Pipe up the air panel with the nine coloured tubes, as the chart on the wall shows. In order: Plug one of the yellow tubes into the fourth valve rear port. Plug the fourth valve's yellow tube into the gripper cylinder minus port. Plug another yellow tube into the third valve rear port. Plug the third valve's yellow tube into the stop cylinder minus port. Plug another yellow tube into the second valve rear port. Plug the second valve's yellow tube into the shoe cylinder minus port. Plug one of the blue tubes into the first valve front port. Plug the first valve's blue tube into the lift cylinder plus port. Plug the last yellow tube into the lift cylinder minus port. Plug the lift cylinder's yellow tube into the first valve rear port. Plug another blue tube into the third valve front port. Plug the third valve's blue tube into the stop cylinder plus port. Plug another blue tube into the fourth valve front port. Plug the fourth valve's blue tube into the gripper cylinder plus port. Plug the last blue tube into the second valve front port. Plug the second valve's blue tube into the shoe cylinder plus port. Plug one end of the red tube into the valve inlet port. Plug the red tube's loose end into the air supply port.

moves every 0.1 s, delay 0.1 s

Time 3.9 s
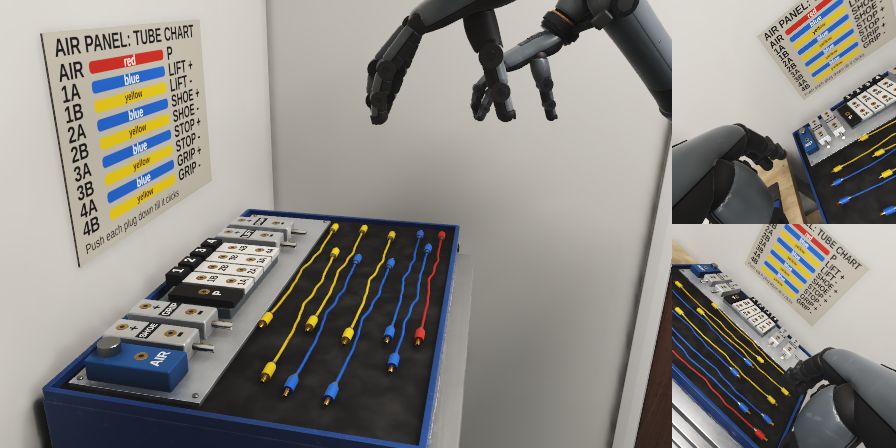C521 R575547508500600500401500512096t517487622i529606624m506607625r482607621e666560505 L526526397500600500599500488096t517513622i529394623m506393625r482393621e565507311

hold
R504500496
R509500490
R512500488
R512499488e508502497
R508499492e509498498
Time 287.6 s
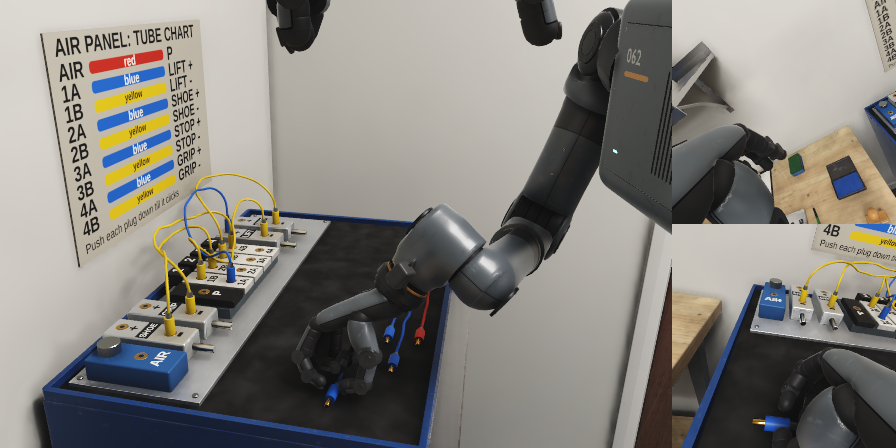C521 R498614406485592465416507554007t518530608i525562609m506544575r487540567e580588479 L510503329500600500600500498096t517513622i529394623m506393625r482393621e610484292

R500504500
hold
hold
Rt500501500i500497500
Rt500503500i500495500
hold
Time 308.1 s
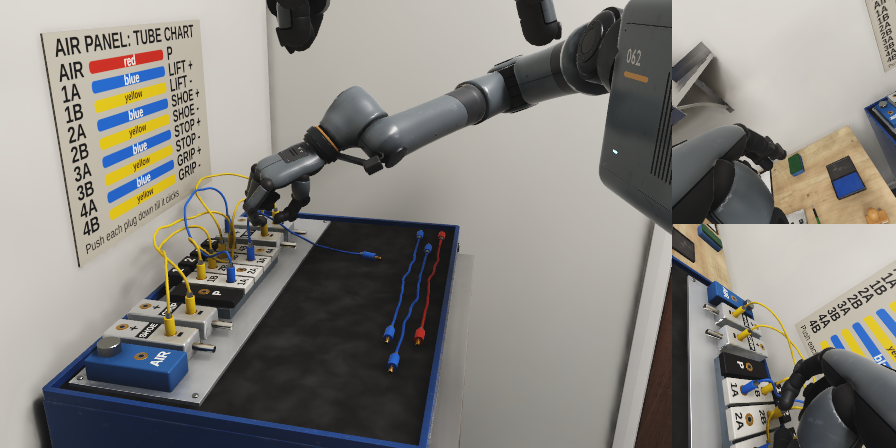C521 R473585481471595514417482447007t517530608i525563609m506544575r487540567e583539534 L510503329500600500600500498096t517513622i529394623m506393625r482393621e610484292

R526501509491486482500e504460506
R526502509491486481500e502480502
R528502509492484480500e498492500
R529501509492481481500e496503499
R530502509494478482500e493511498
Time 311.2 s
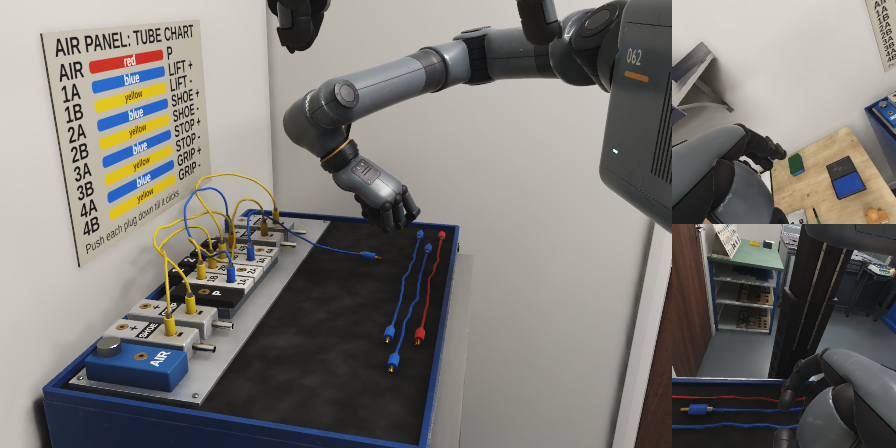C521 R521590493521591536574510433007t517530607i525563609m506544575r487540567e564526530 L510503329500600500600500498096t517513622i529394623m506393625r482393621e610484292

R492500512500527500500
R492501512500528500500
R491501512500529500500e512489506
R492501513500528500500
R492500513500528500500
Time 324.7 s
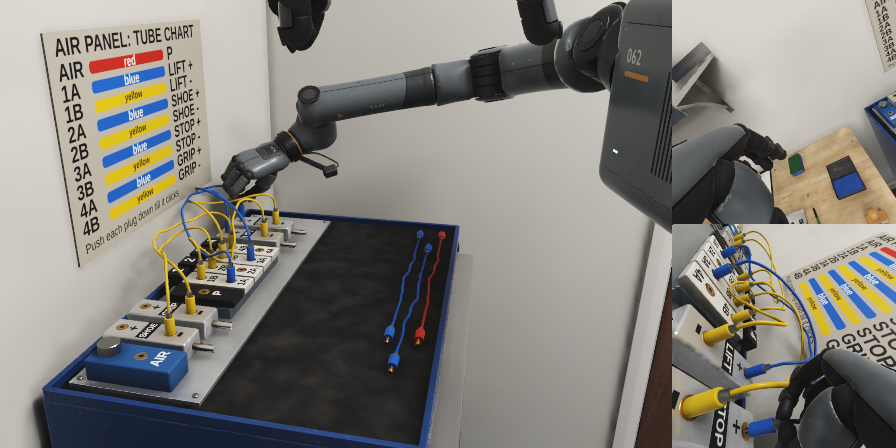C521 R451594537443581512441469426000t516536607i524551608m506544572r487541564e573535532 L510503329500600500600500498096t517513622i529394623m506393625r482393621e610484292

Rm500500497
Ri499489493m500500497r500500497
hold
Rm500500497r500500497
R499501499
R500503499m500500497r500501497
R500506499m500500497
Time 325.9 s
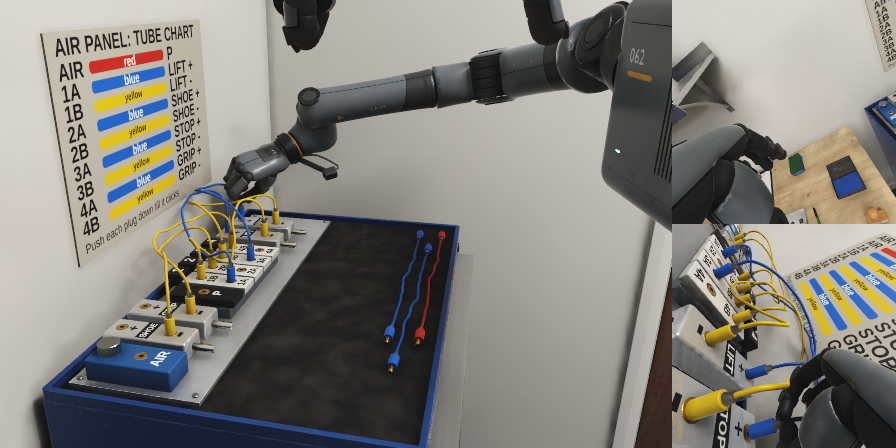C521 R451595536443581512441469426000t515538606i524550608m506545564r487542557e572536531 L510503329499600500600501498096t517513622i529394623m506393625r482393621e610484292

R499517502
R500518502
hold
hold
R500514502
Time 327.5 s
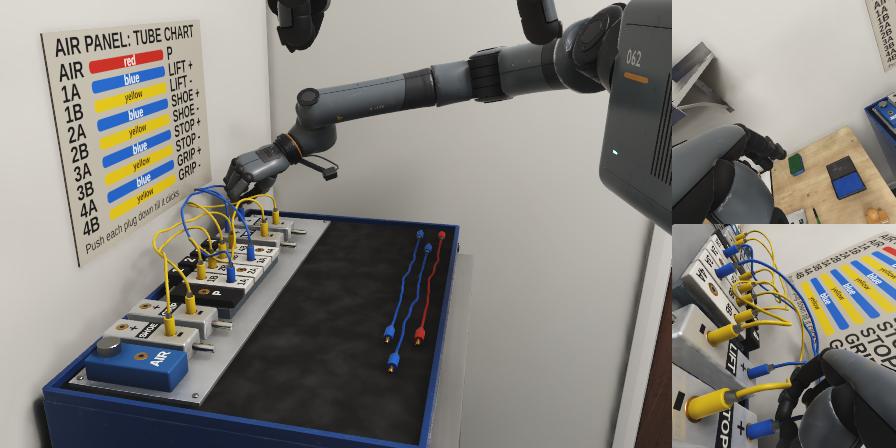C521 R451595536443581512441469425000t515538607i524550609m506545563r486543556e572535532 L510503329500600500600500498096t517513622i529394623m506393625r482393621e610484292

R500501500t503501499i500501498m500499505r500498504
R502500500t503495501i501509500m500498508r500498507
R507498498t502492501i501512500m500497509r500497510
R511493495499498500500t502492502i501512501m500500509
R513488494499494499500t501494500i501506500
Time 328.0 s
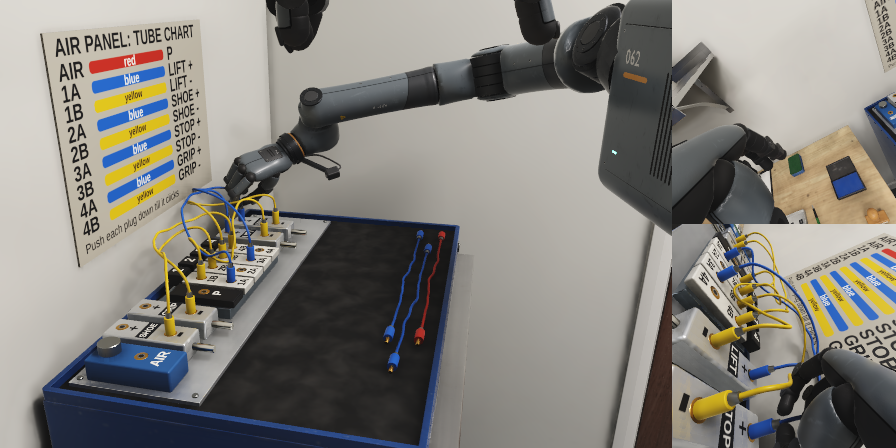C521 R453594536443581512441469425001t517533608i525559608m506542572r487540565e574534533 L509503329500600500600500498096t517513622i529394623m506393625r482393621e610484292

R516482494500490498500t500498500i500502500m500501502
R520476494500485497500
R528477495499480496500t500501500m500500499
R539486497499476494500e507489503
R547496499500473493500e506491502
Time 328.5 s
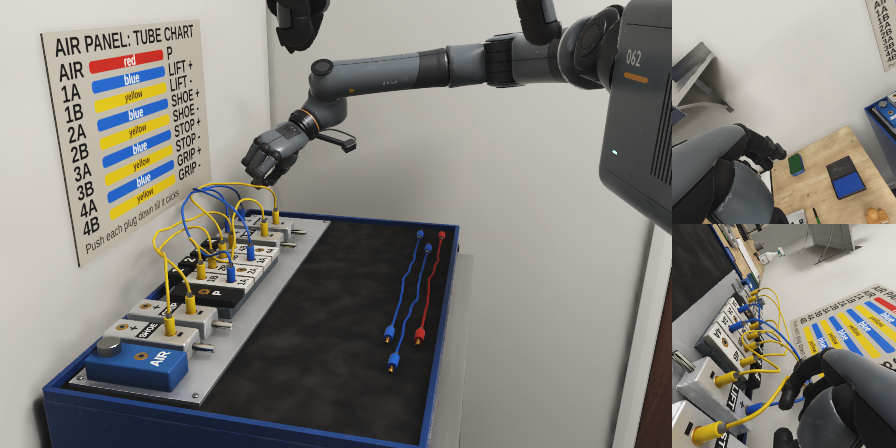C521 R465584532447584496461472412007t517530608i525563609m506544575r487540567e579529535 L510503329500600500600500498096t517513622i529394623m506393625r482393621e610484292

R551501500501472492500e503494502
R552504499502472491500i500499501e504497501
R551505499502473491500e502496501
R550505499503473490500e501494501
R549505499505474489500e502492501
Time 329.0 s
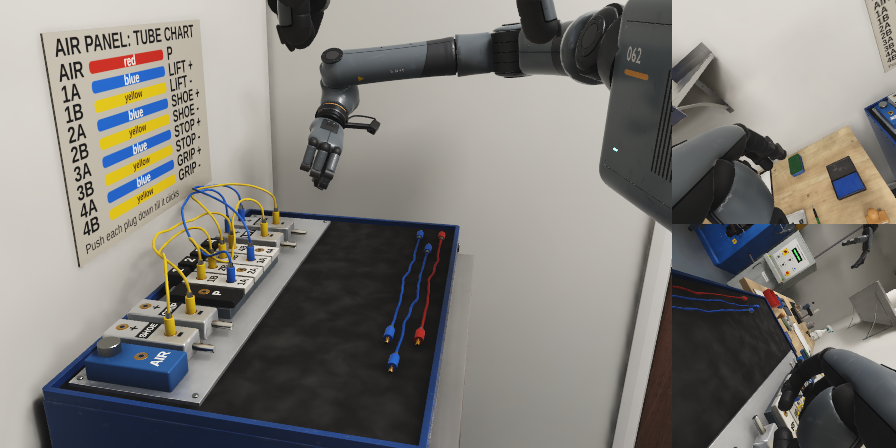C521 R491585530465591478501477403006t517530608i525562609m506544575r487540567e583524536 L510503329500600500600500498096t517513622i529394623m506393625r482393621e610483292

R548504498508474488500
R547504497510475488500
R546504496511476488500
R545505496512477488500
R544505496513477488500
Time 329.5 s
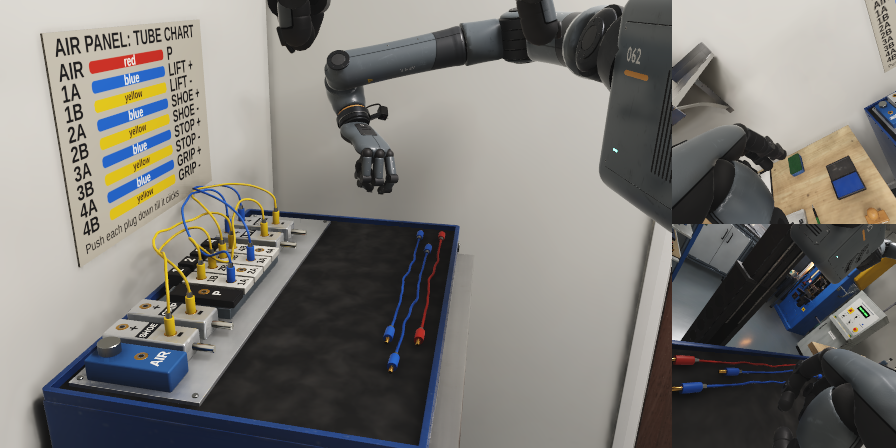C521 R520588528498599485546488412006t517530608i525562609m506544575r487540567e586518537 L510503329500600500600500498096t517513622i529394623m506393625r482393621e610483292

R544505496513477488500
R537511496514478488500
R523521496516480490500
R510527496517483492500
R502528496516486494500
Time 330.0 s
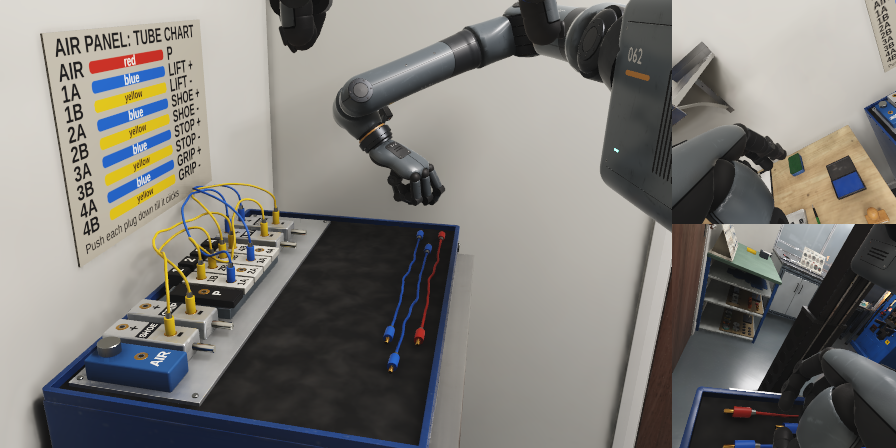C521 R539595527519597516575496434006t517530608i525562609m506544575r487540567e588515538 L510503329500600500600500498096t517513622i529394623m506393625r482393621e610483292

R499524497514489496500
R499518497510492497500
R500511498506495498500
hold
R501501500501499500500
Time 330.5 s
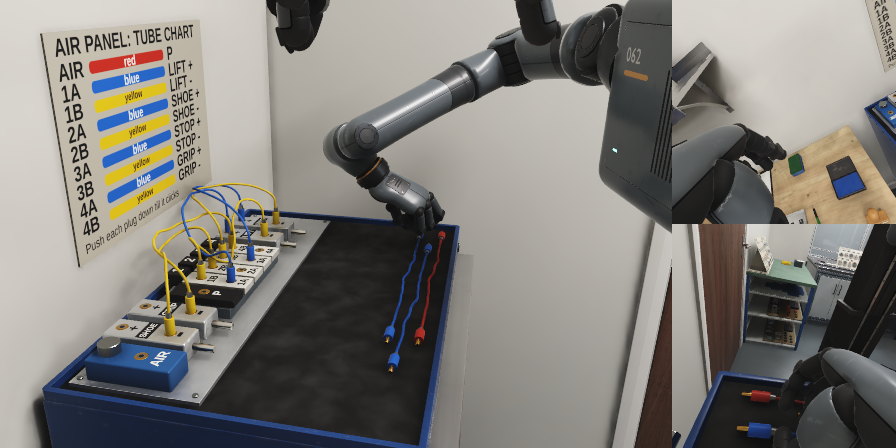C521 R539604527522590537584501446006t517530608i525562609m506544575r487540567e583527536 L510503329500600500600500498096t517513622i529394623m506393625r482393621e610483292

hold
hold
R501505503501500503500
R503510507502499505500
R504510507502499506500
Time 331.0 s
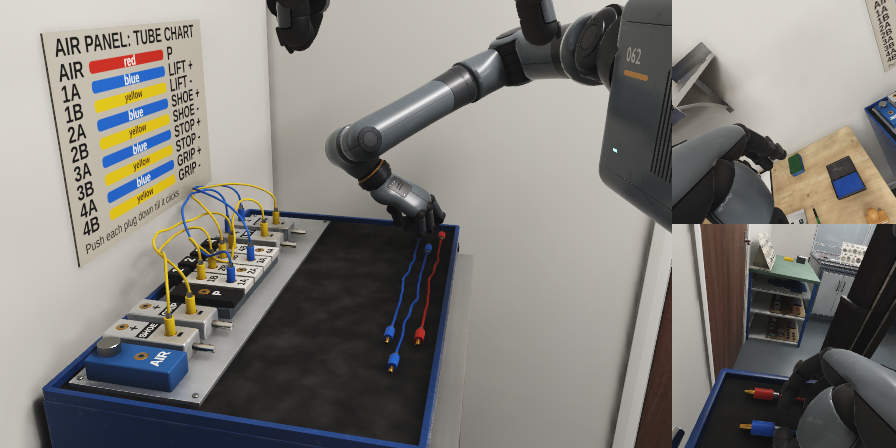C521 R539606528519590539585505447006t517530608i525562609m506544575r487540567e584527536 L509503329500600500600500498096t517513622i529394623m506393625r482393621e610483292

R504510506501499505500
R502509504
R500508501500500501500
R498507500
R498506500
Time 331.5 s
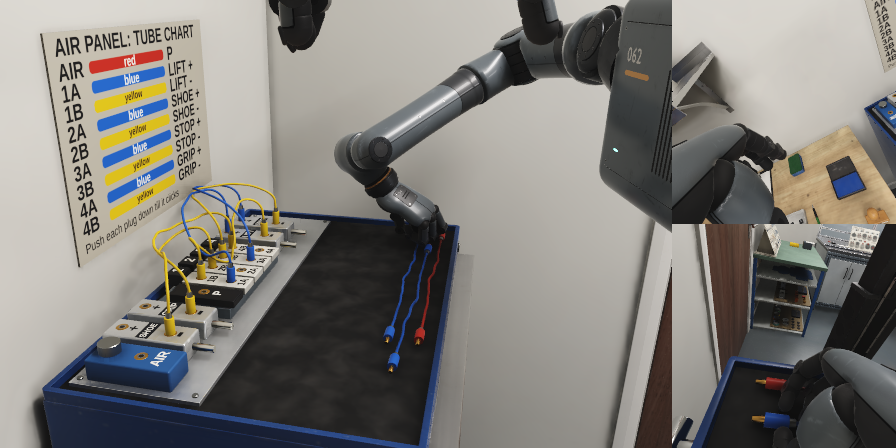C521 R540611530514590541585510449006t517530608i525562609m506544575r487540567e586527537 L510503329500600500600500498096t517513622i529394623m506393625r482393621e610483292

R499504500
Ri500500499
hold
Ri500501500
Rt499500500
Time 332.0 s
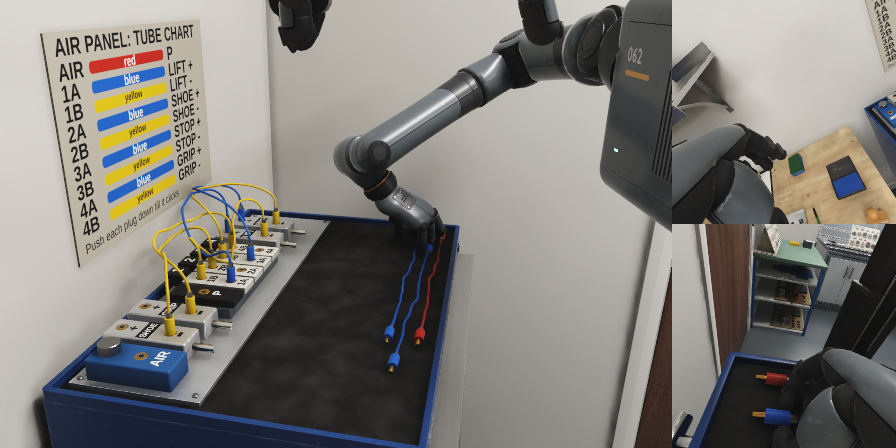C521 R540612531513590541585511449006t518531607i525562609m506544575r487540567e585528537 L510503329500600500600500498096t517513622i529394623m506393625r482393621e610483292

hold
Rt499504500i499495500
hold
hold
Rt500498501i500500499
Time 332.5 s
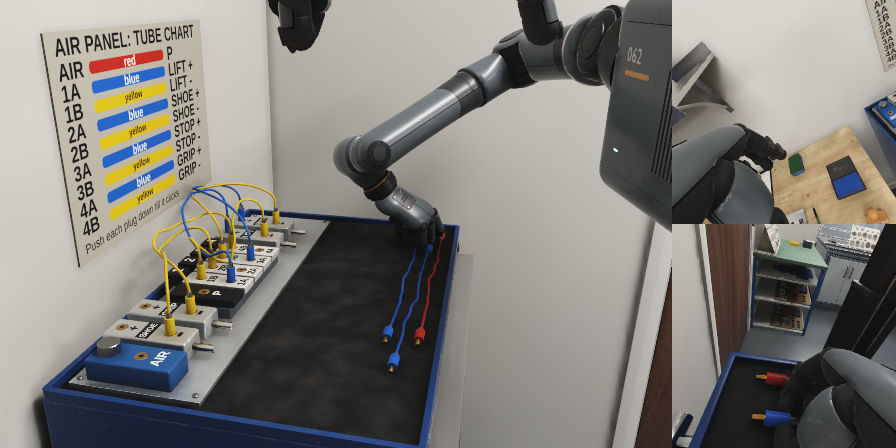C521 R540612531513590541585511449002t517533607i525558609m506544575r487540567e585528537 L510503329500600500600500498096t517513622i529394623m506393625r482393621e610483292

Rt500500499i500498499m500500499r500500499
Rt501502499i500497498m500500497r500500497
hold
Rt500503500i500497499m500500497r500500497
Rm500500497r500500497
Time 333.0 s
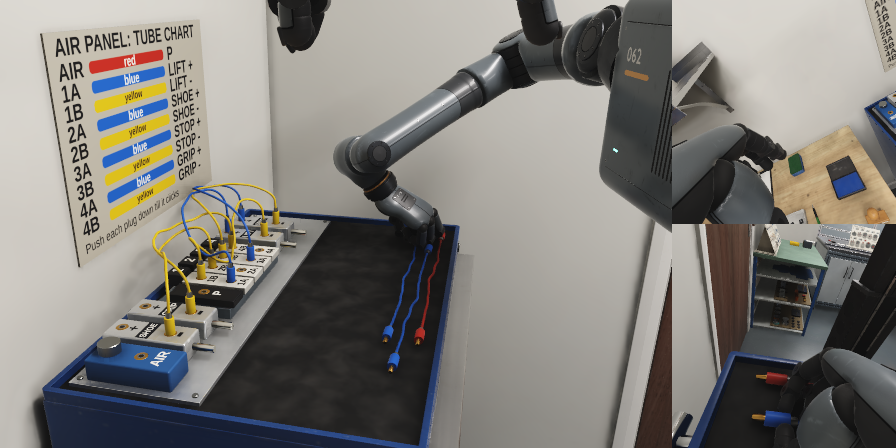C521 R540613531513590541585511449001t518533606i525558608m506544572r487540564e585528537 L510503329500600500600500498096t517513622i529394623m506393625r482393621e610483292

Ri500497499m500500497r500500497
Rm500500497r500500497
Rm500500497r500500497
R500499500
R500496500t500503499i500497499m500500497r500501498
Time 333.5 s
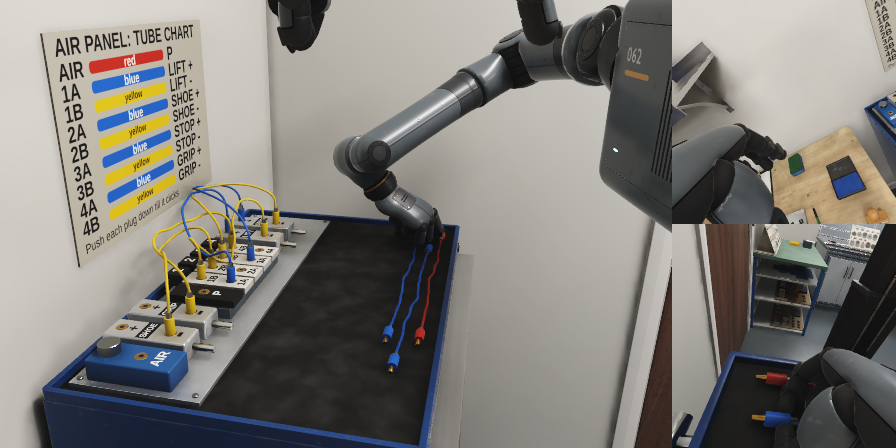C521 R540612531513590541585511449001t517533607i525557608m506544568r487540560e585528537 L510503329500600500600500498096t517513622i529394623m506393625r482393621e610483292

R500494500m500501498
R500492500t501502500i500498500m500500499r500502500
R501490500m500500502r500501501
R501486500i500498499r500500502
R500484500m500500502
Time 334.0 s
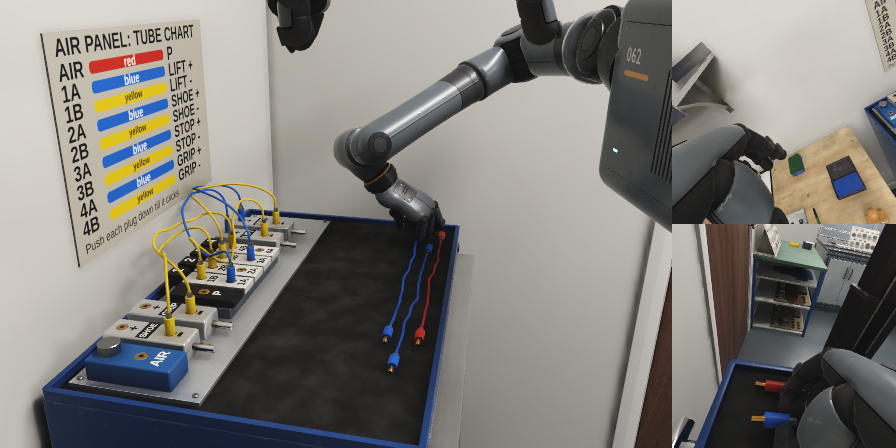C521 R540608530513590541585511449001t517533608i525557609m506544567r487542559e586526537 L510503329500600500600500498096t517513622i529394623m506393625r482393621e610483292

R499485501
R500490501
R500496500
R500499500
hold
hold
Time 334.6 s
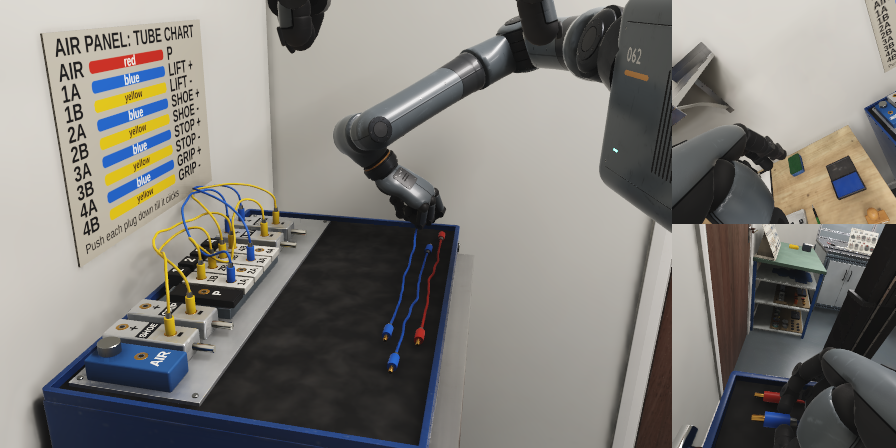C521 R540603531513590541585511449001t517533608i525557609m506544568r487541560e587521537 L510503329500600500600500498096t517513622i529394623m506393625r482393621e610483292

R495492498500504500500
R489484495499510500500t501503499i500497499
R483475493498515500500t501504498
R478470491497519501500m500500499r500501499
R473470490497523502500i500496498
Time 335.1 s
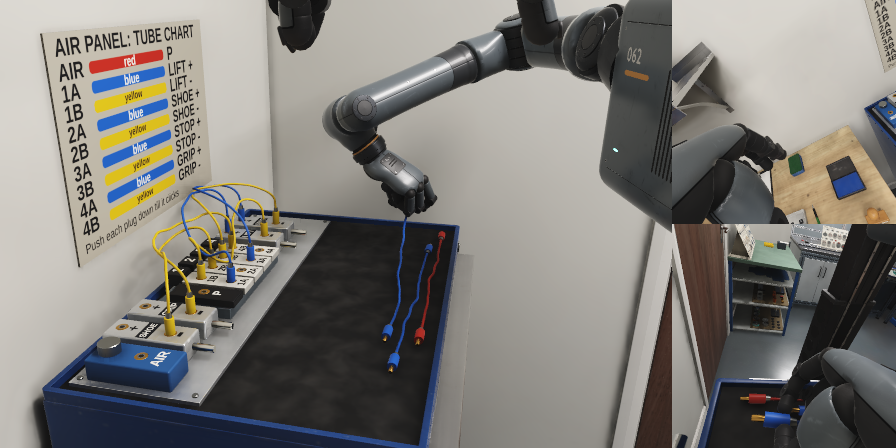C521 R534594528519591536575510435001t517533608i525557609m506544568r487541560e585521537 L510503329500600500600500498096t517513622i529394623m506393625r482393621e610483292

R468473489496526503500t501505498i500495498m500500498r500501498e486501497
R464482489496526504500t501506498i500494497m500500497r500501498e487504497
R462490489496526506500r500501498e485508496
R462495489496526506500t501507497i499494496m500501498e490507497
R462495490496527507500t501508497i499493496r500500499e490507497
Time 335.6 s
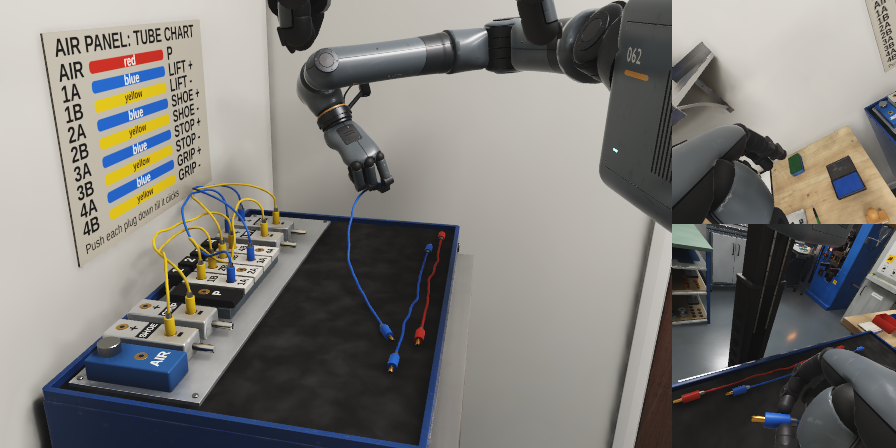C521 R516584521524595517534508406000t517534607i525556609m506544565r486543558e578522536 L510503329500600500600500498096t517513622i529394623m506393625r482393621e610483292

R462495489496527507500m500501499r500500499e492508497
R463494489496527507500t502508497e495503498
R465495488497526508500
R466495487498526509500
R470495486500526511500
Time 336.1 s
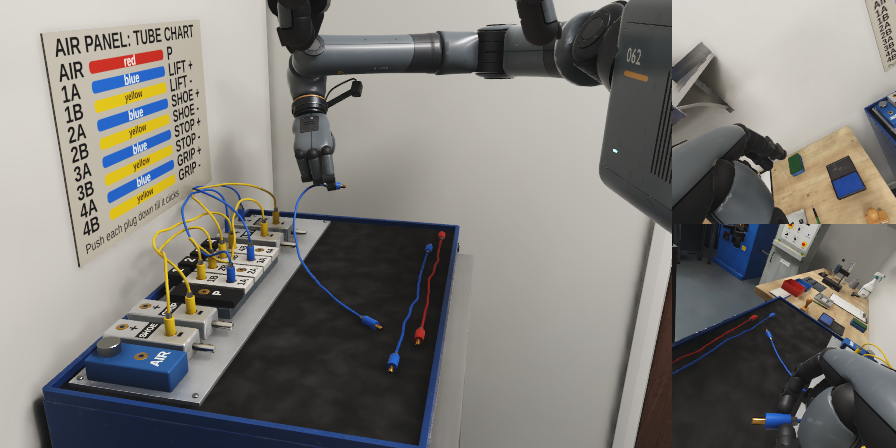C521 R495581514516599500483503401000t516534607i525556609m506545563r486543557e574525534 L510503329500600500600500498096t517513622i529394623m506393625r482393621e610484292

R475495486502525513500
R480495485504524514500
R484496484505523515500
R485496483506523516500
R485496482507522515500
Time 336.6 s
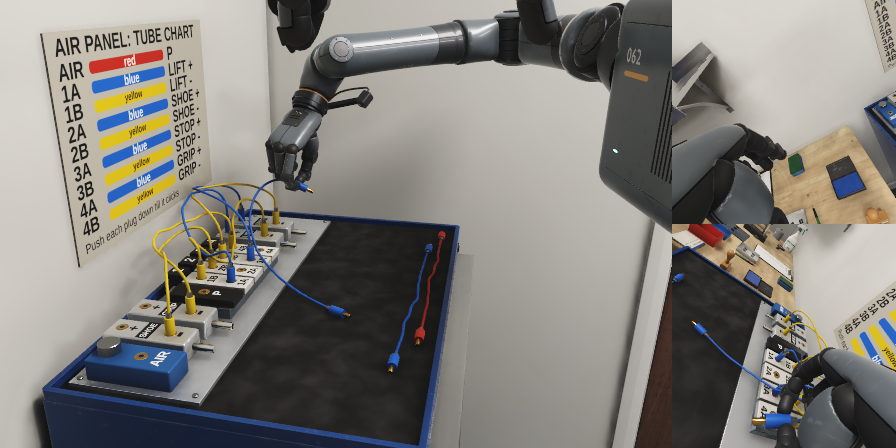C521 R481578507492600505441499420000t516535607i525556609m506545563r486543557e582519537 L510503329500600500600500498096t517513622i529394623m506393625r482393621e610484292

R487497482506520514500e507481500
R489497484505517513500e504492500
R489496484504516513500e502510501
R488497484504516513500e500532501 Le502496502
R488497486506517513500e496546498
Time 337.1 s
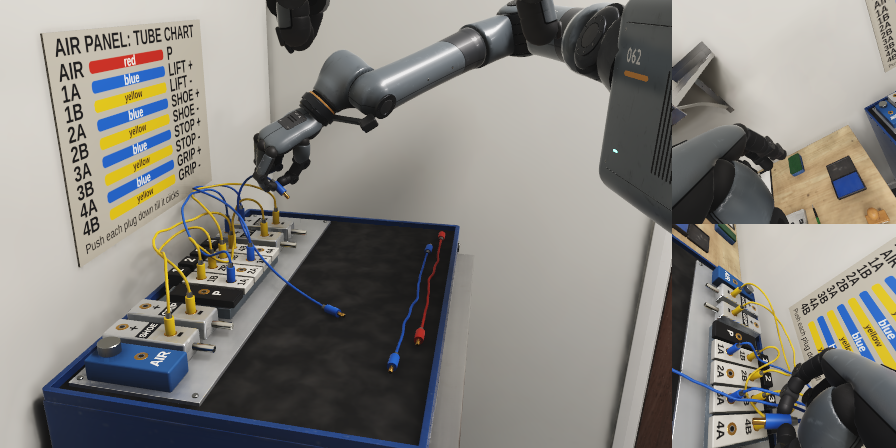C521 R472575499473594522417489445000t516535607i525556609m506545563r486543557e586515537 L509503329500600500600500498096t517513622i529394623m506393625r482393621e610484292

R489505490508518513500
R490514494511518514500
R493525498515517513500
R496531502516516512500
R498531503516514511500
